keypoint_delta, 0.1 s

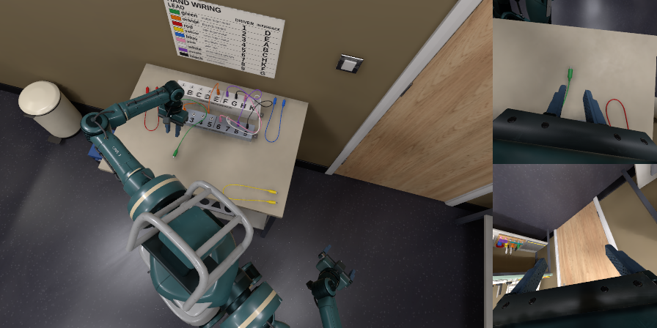R 387 1245 91, 52 71 48, -68 0 73, 110. L -270 1219 603, -16 92 -35, -91 0 41, 33. Base. Camera 1344, 3 93 35, 100 -3 0

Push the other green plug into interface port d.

L504524503493486467495485472 B500500500
